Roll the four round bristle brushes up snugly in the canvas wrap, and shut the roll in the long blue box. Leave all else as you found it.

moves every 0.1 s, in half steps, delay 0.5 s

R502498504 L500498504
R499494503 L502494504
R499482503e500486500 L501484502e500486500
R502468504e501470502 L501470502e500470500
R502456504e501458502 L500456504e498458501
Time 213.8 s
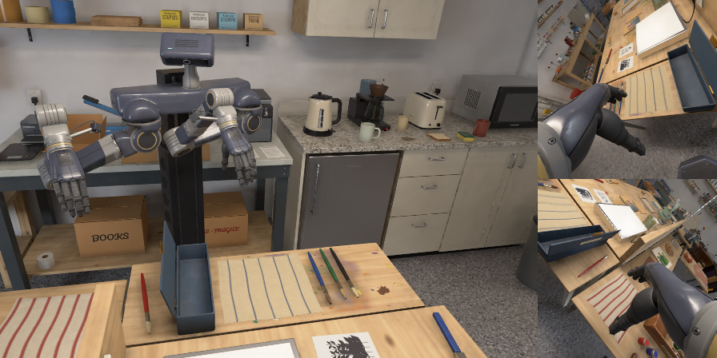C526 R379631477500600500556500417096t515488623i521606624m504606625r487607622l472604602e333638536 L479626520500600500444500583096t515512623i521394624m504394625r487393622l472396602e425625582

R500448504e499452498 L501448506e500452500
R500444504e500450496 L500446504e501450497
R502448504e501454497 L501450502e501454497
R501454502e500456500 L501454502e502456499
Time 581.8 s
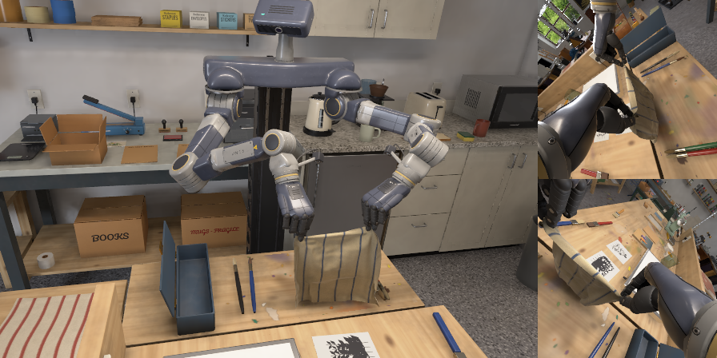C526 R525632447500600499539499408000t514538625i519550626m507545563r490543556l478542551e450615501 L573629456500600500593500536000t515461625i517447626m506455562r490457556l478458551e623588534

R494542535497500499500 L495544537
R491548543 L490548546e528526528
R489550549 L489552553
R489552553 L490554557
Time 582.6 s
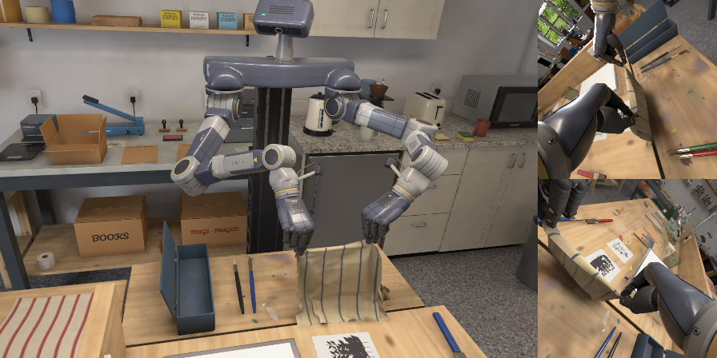C526 R525645449501600498539498408000t514538625i519550626m507545563r490543556l478542551e448624506 L572642458500600500593500536000t515461625i517447626m506455562r490457556l478458551e624595537

R489550553 L488552558
R489548551 L487550557
R489546551 L489550556
R490546550 L490548555e510522536
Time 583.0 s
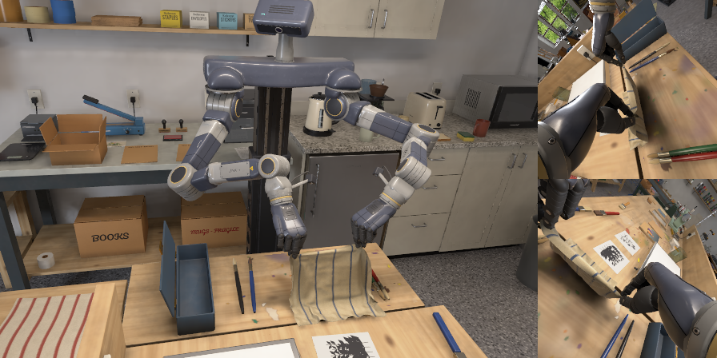C526 R523655459501600498539498408000t514538625i519550626m507545563r490543556l478542551e444631512 L570653469500600500593500536000t515461625i517447626m506455562r490457556l478458551e629601544

R490544550 L489546553
R489542549 L489546551
R488542547e488520549 L490546550
R490542546e486516546 L490544550
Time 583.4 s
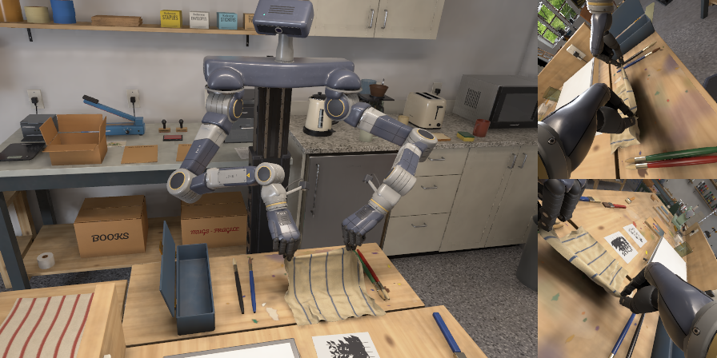C526 R520668472501600498539498408000t514538625i519550626m507545563r490543556l478542551e440642526 L568666483500600500593500536000t515461625i517447626m506455562r490457556l478458551e633610555

R491540543e488512545 L489540549
R492534540 L491536543
R492528536 L493530538
R493524531 L493526531
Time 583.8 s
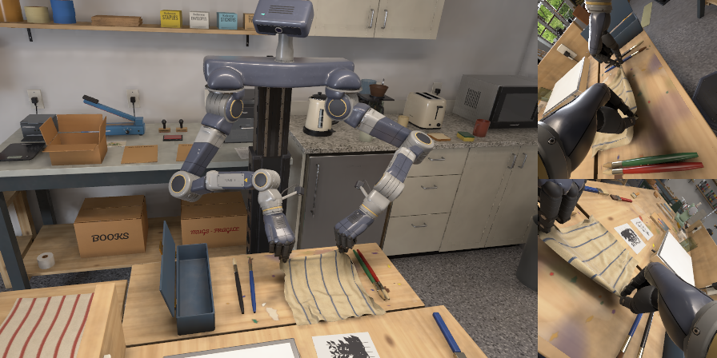C526 R519676481501600498539498408000t514538625i519550626m507545563r490543556l478542551e439647535 L566675493500600500593500536000t515461625i517447626m506455562r490457556l478458551e635613561

R493522526 L494522528
R493520526 L493520526
R494514519 L496514518
R498506510 L498506510
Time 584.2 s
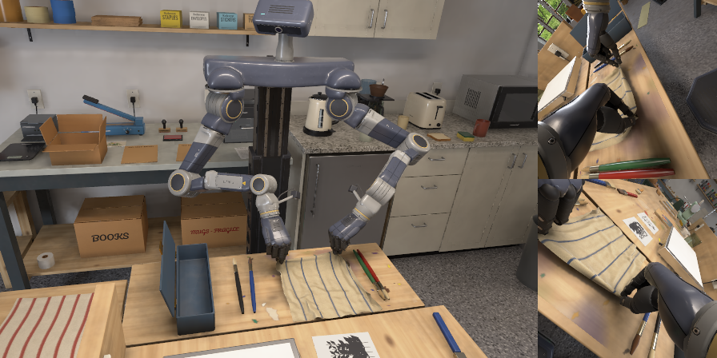C526 R517684490501600498539498408000t514538625i519550626m507545563r490543556l478542551e436650545 L564684502500600500593500536000t515461625i517447626m506455562r490457556l478458551e635618569

hold
hold
hold
Rt502513496i500489496m500500501r500500501l500500501 Lt501487495i501512495m500501501r500500501l500500501
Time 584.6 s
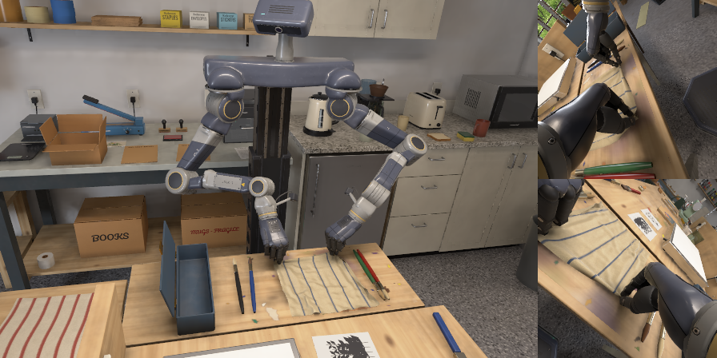C526 R516689496501600498539498408000t514538625i519550626m507545563r490543556l478542551e432649550 L563689508500600500593500536000t515461625i517447626m506455562r490457556l478458551e635621574

Rt502505497i499498498m500499505r500499502 Lt500495497i500504498m500501505r500501502
Rt501496499i497508500m500498508r500498505l501498505 L499500503t500504499i499494499m500502510r500502505l501501504
Rt502494499i498513500m500500506r500498509l501497508 Lt500508500i499491500m500500508r500502509l501502505
Rt502494500i498515500m500500506r500498507 Lt500509500i498490500m500500503
Rt500495500i499508499m500500505 Lt500506500i499493500m500500502
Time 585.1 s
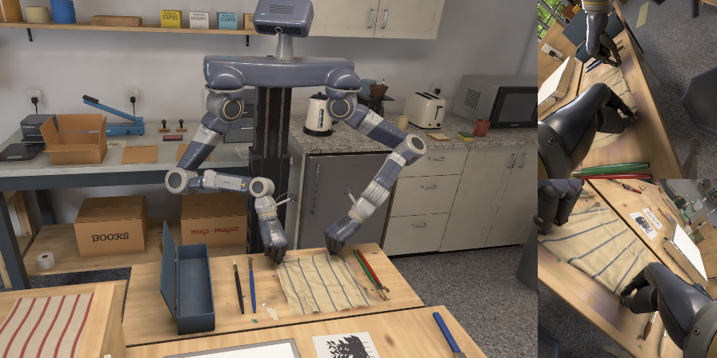C526 R516690496500600498539498408000t514538625i519550626m507545563r490543556l478542551e432649550 L563689508500600500593500536000t515461625i517447626m506455562r490457556l478458551e635621574

Rt500498500i500502500m500499503r500500502 Lt500502500i499498500m500500502l500500502
Rm500500502
R497488504r500500501 L501488502m500500502l500500502
R497466506 L504466503e512478496
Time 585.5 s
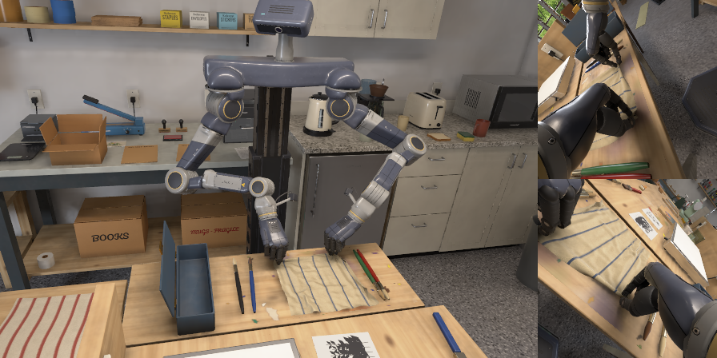C526 R516690496500600498539498408002t515534624i516558625m507544570r490541563l479539557e432649550 L563689509500600500593500536002t515466624i516441625m507456572r490459563l478460555e635621574

R495454503500492500500t500499500i500501500 L512454498500502500500t500501500i500499500
R490456494500478500500 L524456485500506500500l501501501
R488464486500468500500t500498500i500502500 L533468472500508500500t500504500i500496500
R486474482500462500500 L539480463500508500500
